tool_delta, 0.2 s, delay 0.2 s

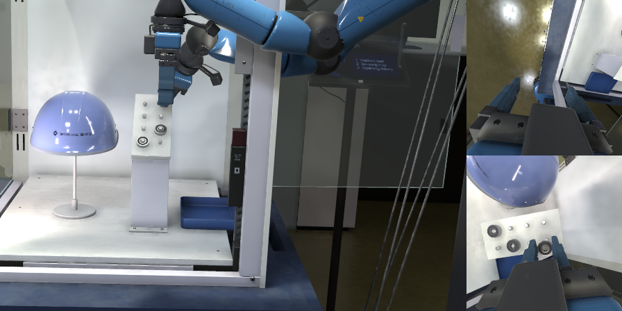R -161 302 1867, -42 71 56, -7 -64 77, 31. L -121 229 1445, 0 100 0, -8 0 100, 94. Camera 638, 1 23 97, 100 -6 0

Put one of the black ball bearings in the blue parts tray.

R431460510520502504471 L500501500
